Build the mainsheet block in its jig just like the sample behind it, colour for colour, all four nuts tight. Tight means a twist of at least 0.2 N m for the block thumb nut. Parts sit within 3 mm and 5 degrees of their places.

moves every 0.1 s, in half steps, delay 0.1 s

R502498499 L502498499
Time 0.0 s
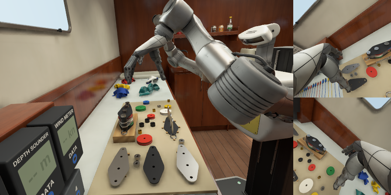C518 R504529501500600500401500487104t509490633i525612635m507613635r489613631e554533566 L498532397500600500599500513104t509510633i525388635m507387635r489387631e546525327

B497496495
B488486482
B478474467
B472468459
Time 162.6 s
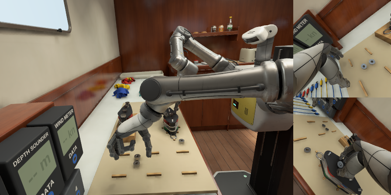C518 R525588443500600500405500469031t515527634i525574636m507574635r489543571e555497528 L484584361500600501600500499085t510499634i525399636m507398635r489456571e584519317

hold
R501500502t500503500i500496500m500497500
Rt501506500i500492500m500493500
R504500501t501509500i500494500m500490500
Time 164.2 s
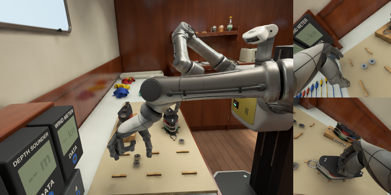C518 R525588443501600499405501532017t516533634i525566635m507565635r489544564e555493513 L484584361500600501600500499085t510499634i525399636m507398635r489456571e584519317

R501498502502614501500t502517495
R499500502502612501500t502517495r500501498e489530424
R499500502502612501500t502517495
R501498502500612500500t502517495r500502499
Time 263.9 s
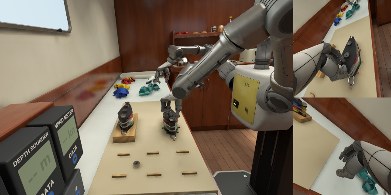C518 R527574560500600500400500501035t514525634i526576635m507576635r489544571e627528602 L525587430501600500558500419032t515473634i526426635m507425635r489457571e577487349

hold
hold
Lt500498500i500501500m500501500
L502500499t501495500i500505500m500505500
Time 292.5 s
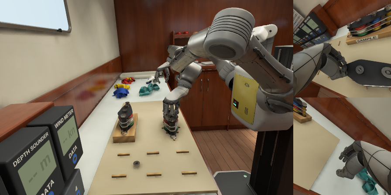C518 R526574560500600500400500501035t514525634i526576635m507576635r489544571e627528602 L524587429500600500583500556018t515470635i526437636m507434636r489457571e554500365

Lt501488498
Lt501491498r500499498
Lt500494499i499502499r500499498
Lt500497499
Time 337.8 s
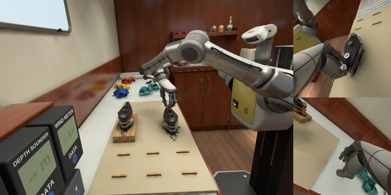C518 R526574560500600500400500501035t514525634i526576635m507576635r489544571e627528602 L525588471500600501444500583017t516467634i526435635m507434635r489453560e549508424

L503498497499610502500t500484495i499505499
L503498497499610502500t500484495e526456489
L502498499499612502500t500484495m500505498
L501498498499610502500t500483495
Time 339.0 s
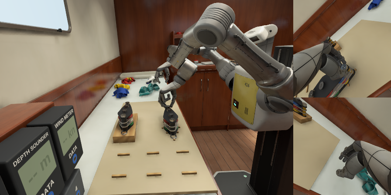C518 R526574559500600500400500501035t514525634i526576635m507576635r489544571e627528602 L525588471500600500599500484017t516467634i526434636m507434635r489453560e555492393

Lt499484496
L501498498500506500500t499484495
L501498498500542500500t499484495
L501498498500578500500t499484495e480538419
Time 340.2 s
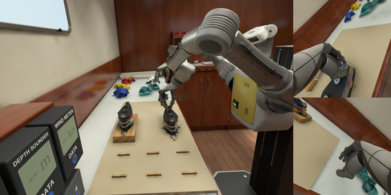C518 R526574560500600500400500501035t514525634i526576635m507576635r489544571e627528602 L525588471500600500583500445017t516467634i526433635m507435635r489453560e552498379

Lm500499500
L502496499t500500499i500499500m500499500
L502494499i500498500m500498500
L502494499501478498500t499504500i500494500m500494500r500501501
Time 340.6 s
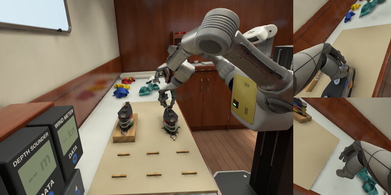C518 R526574560500600500400500501035t514525634i526576635m507576635r489544571e627528602 L525588471500600500583500445021t515470634i526432635m507433635r489453560e552498379

L502496499501444498500m500493500r500502505
L502498499500420500500t499503500m500495500r500501506e519462589
L502498499499412502500t500500501r500500507
L502498499498412501500t500499500r500501506
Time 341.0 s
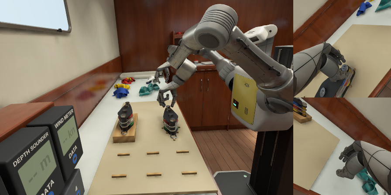C518 R526574560500600500400500501035t514525634i526576635m507576635r489544571e627528602 L525587471501600501597499476031t515473634i526426635m507427635r489455564e554493389

L501500496498412501500
L501500496498434501500r500501503
L503498497498470501500
hold
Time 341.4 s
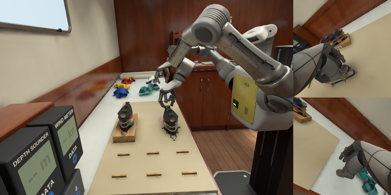C518 R526574560500600500400500501035t514525634i526576635m507576635r489544571e627528602 L525587471500600501594499534030t515472634i526426635m507426635r489456570e557491406

hold
Li500501500
Lt501496500i500504500m500504500
Lt501495500i500505500m500505500
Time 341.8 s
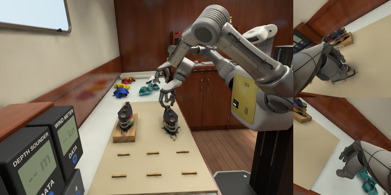C518 R526574559500600500400500501035t514525634i526576635m507576635r489544571e627528602 L525587471500600500593500537030t515472634i526426635m507426635r489456571e557491407

Lt501495500i500505500
Lt501496500i500505500m500505500
Lt500501500i500505500m500505500
Lt500501500i500506500m500505500
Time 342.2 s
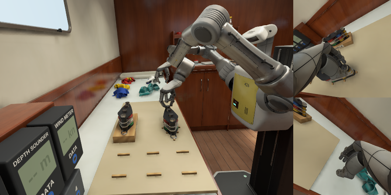C518 R526574560500600500400500501035t514525634i526576635m507576635r489544571e627528602 L525587471500600500593500537020t515468634i526432636m507432635r489456571e557491407

Lt500498500i499502500m500501500
Lt502484496i498507497m500506497r500500498
Lt503471490i497513495m499511494r500500497
L502500499t503470488i498515494m499513493r500500497
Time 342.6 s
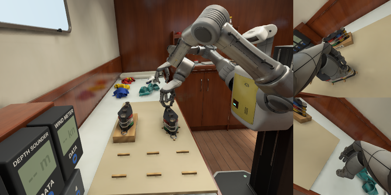C518 R526574560500600500400500501035t514525634i526576635m507576635r489544571e627528602 L525587471500600500593500537017t516468635i526434636m507435635r489456571e557490407

Lt502479492i498510496m499510495r500500497
Lt502480492r500500497
Lt502479491i498509497m500511495r500500497
Lt502479491r500499497
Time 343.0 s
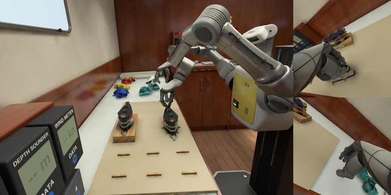C518 R526574560500600500400500501035t514525634i526576635m507576635r489544571e627528602 L525587471500600500593500537007t517460633i525439634m506436634r489456567e557490407

Lt502478490i499510496m500512494r500499497
L502506499t502476489e502502509
L502510499t502475489i498510496r500499498
L502514499t502474488i498511495m499513493r500499498
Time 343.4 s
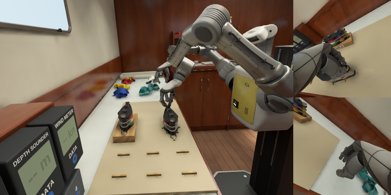C518 R526574560500600500400500501035t514525634i526576635m507576635r489544571e627528602 L525587471500600500593500537006t517460633i525439634m507436635r489455563e558490407

L502516499t503474487r500499498
L502518499t503473487i498512495m499514493
L501520498t503473487
Lt503473487
Lt503473487
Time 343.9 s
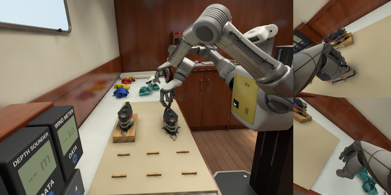C518 R527574560500600500400500501035t514525634i526576635m507576635r489544571e627528602 L525587471499600500593501537006t517460632i525439634m507436634r489454561e558490408

Lt503473487
Lt503473487
Lt503473487
Lt503473487
L502520499501524498500t503473487
L502520501501564498500t503473487
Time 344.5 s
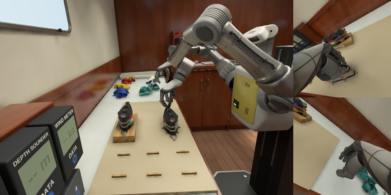C518 R527574560500600500400500501035t514525634i526576635m507576635r489544571e627528602 L525587471499600500593501535006t517460632i525439634m507436634r489454561e558490408

L502520501501592498500t503473487e480516421
L502520501500600500500t503473487e477526410
L502520499498600499500t503473487e470540404
L504520499499598498500t503473487e466556402
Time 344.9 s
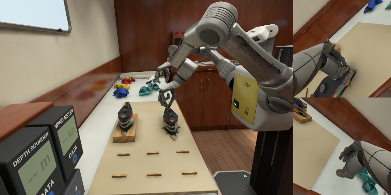C518 R527574559500600500400500501035t514525634i526576635m507576635r489544571e627528602 L525587471499600500596501472006t517460632i525439634m507436634r489454561e555492391

L502518499501574498500t503473487e474554427
L502518499502536501500t503473487
Lt503473487
L502518499t503473487
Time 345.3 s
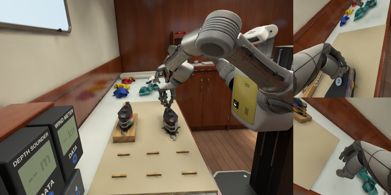C518 R526574559500600500400500501035t514525634i526576635m507576635r489544571e627528602 L525587471499600500576501435006t517460632i525440634m506437634r489454561e552499376

Lt503473487
L502520499499516498500t503473488
L502520499499538498500t503473488
L503520497501552498500t503473488
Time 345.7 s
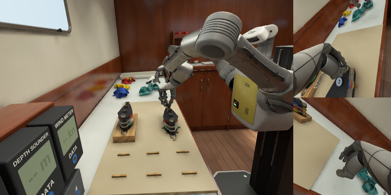C518 R527574560500600500400500501035t514525634i526576635m507576635r489544571e627528602 L525587471500600500571500429006t517460632i525440633m506437634r489454561e551501375

L503520497500558500500t503472488
L503518497500544500500t503473488
L503518497500522500500t503473487
Lt503473487
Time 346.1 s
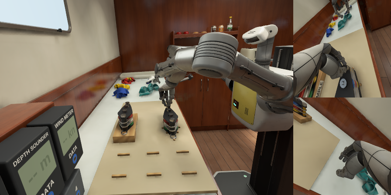C518 R526574559500600500400500501035t514525634i526576635m507576635r489544571e627528602 L525587471500600500544500410006t517460632i525439634m506437634r489454561e546513366

Lt503473487
Lt502473488
Lt502478491i498508497m500509495r500500501
L501516498t499495498i500496500m500498499r500501505
L501514498t497514502i501486502m501486501r500500507
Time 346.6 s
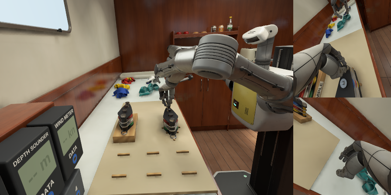C518 R526574560500600500400500501035t514525634i526576635m507576635r489544571e627528602 L525587471500600500543500410006t517460632i525439634m506437634r489454561e546514365

L501510498t496521502i501485501m501485501r500502509
L501506498t496524502i501480502m501484502
L501500496t496526502i500489500m500493500
L504494493500478500500t496524501i500495500m500497500e514460517
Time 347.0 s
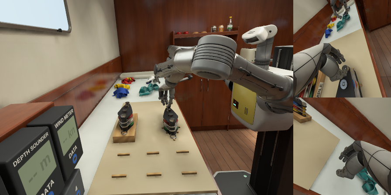C518 R526574560500600500400500501035t514525634i526576635m507576635r489544571e627528602 L525587472500600500543500409038t514475633i526421635m507420635r489456571e545514366

L503482497500442500500t500503500e538408549
L505478497500422500500
L503470482499444502500t501494501
L499462460499474502500t501495500
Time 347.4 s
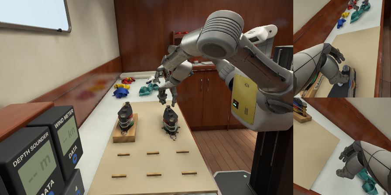C518 R527574560500600500400500501035t514525634i526576635m507576635r489544571e627528602 L526584471501600500574499433049t513484634i526418635m507419635r489456571e552500373

L497466424499482502500
L501474398499480502500t500498500e543484425
L504478388500476500500e549488419
L503478390498474499500e551494419
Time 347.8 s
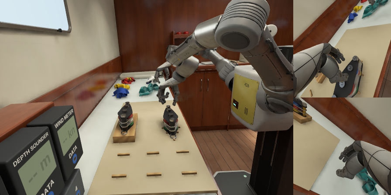C518 R526574559500600500400500501035t514525634i526576635m507576635r489544571e627528602 L525578454500600501584501445045t514480634i526418635m507419635r489456571e561494363

L499480389498470499500e554500422
L499480389498468499500e558504425
L500480387498468499500e560508426
L501480385498468499500e561514428
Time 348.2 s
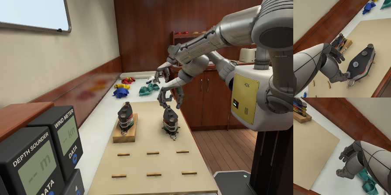C518 R526574560500600500400500501035t514525634i526576635m507576635r489544571e627528602 L525573431499600501594501465045t514480634i526418635m507419635r489456571e573494345

L501480385498470499500e562518431
L500480387498470499500
L501480390498472499500
L501480392498476499500
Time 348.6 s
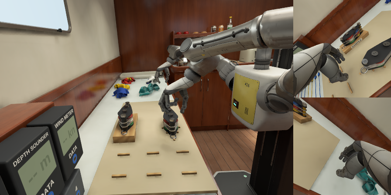C518 R526574560500600500400500501035t514525634i526576635m507576635r489544571e627528602 L525569407499600501599501487045t514480634i526418635m507419635r489456571e588498328

L500484410498482499500
L500488435496488499500
L501494467
hold
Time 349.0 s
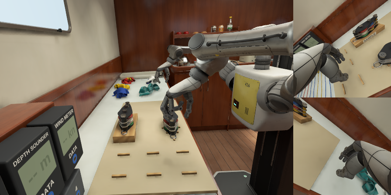C518 R526574559500600500400500501035t514525634i526576635m507576635r489544571e627528602 L525566390500600501600500499045t514480634i526418635m507419635r489456571e599505318

hold
L500498500500500500500
hold
L502498499
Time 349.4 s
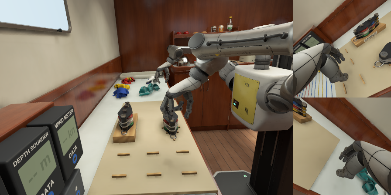C518 R526574560500600500400500501035t514525634i526576635m507576635r489544571e627528602 L524566390500600500600500499045t514480634i526418635m507419635r489456571e599506317

hold
hold
hold
hold
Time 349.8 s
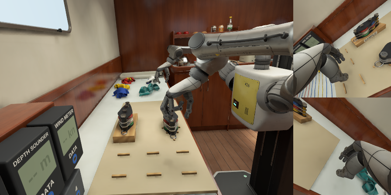C518 R526574559500600500400500501035t514525634i526576635m507576635r489544571e627528602 L525566390500600500600500499045t514480634i526418635m507419635r489456571e599506317

hold
hold
hold
hold
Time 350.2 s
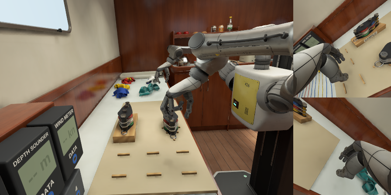C518 R526574559500600500400500501035t514525634i526576635m507576635r489544571e627528602 L525566390500600500600500499045t514480634i526418635m507419635r489456571e599506317

done
